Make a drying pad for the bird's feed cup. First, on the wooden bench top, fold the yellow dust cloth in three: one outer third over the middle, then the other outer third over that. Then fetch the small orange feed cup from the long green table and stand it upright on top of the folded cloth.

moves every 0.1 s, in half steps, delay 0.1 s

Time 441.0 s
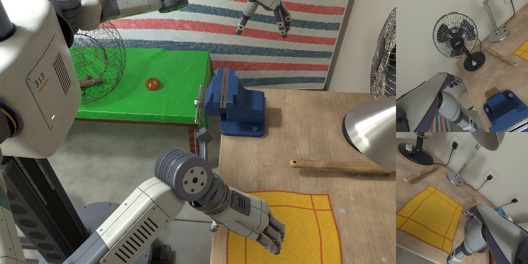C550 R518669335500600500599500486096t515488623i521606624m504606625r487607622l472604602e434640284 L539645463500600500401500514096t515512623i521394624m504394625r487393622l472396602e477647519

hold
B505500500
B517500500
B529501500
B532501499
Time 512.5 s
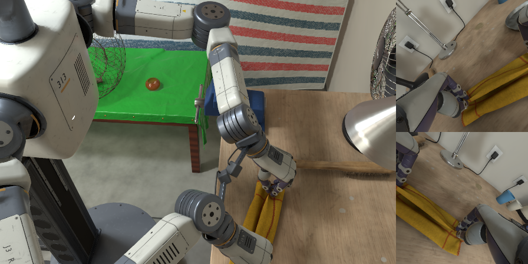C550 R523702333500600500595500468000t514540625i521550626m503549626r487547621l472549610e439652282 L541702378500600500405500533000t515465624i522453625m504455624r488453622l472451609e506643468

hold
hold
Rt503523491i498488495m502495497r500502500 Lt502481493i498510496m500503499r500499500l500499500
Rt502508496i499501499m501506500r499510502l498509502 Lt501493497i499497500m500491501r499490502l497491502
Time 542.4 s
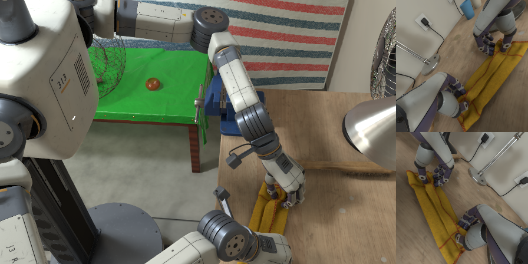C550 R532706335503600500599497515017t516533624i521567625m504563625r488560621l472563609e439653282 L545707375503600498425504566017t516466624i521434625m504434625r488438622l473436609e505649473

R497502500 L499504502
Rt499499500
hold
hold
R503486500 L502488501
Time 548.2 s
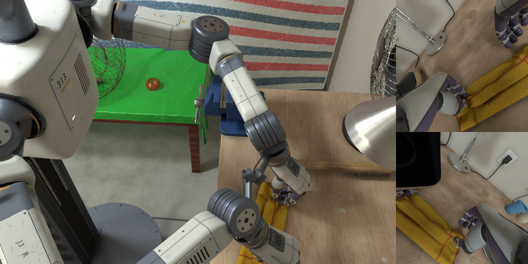C550 R534700333492600502597508479031t515524624i521570625m504570625r488571621l472572609e448652286 L546707375482598507409481536000t514461624i521447625m504447624r488451622l473449609e505647459

L500504500505498507500
L502502501505498510500
hold
hold
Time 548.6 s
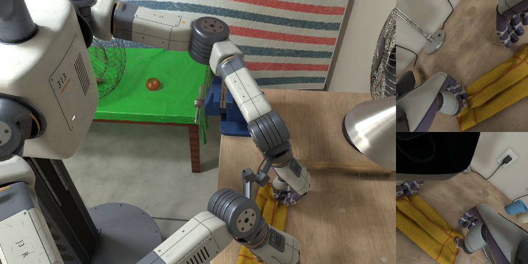C550 R535700333492600502597508479031t515524624i521570625m504570625r488571621l472572609e448652286 L547707375478597509409476535000t514461624i521447625m504447624r488451622l473449609e505647458

hold
L499502502498500499500i500499501r500499500
L497496500497500495500t501503501i500496501m500496501r499495500l499495500
L497494500495500490500t501507501i500492501m500492501r500492500l499490500
L500494500t500508500i500491500m500491500r500488500l500488500
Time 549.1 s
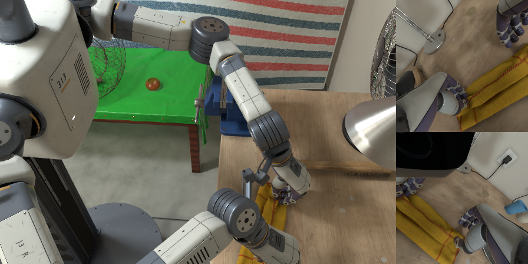C550 R535700333492600502597508479031t515524624i521570625m504570625r488571621l472572609e448652286 L546706375479597508409478535000t515461624i521446625m504446625r488449622l473448609e505647458

Lm500494500
Lr500494500l500495500
L500500500t500501500l500498500
hold
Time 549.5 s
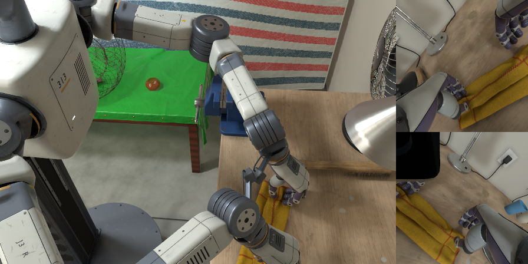C550 R535700333492600502597508479031t515524624i521570625m504570625r488571621l472572609e448652286 L546706375482598507408481535017t515469624i521437625m504437625r488438622l472436609e505647460

L499504502498500493500
L499510502495500485500
L496514502491500479500
L496516502492500482500
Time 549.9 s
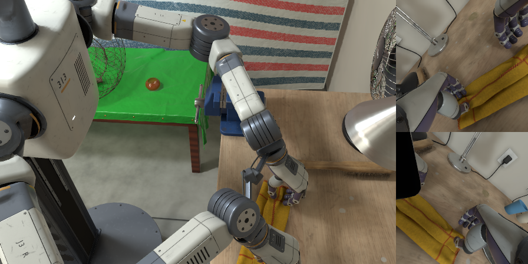C550 R534700333492600502597508479031t515524624i521570625m504570625r488571621l472572609e448652286 L546707375489599504407488536016t515469624i521438625m504438625r488437622l472435609e505648463

L499516502495500488500
hold
L500514500
Lt500500501i500498501m500498502
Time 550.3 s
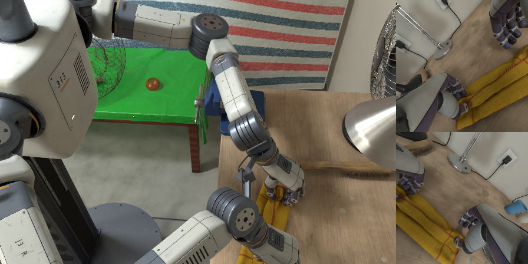C550 R534700333492600502597508479031t515524624i521570625m504570625r488571621l472572609e448652286 L546707375497600501407497536016t515469624i521438625m504438624r488437622l472435609e505649465

hold
Lm500497502
Lt501500500
Lt501510500i500488500m500487501r500491500l500491500
L502514501t501514500i500484500m500483501r500489500l500489500
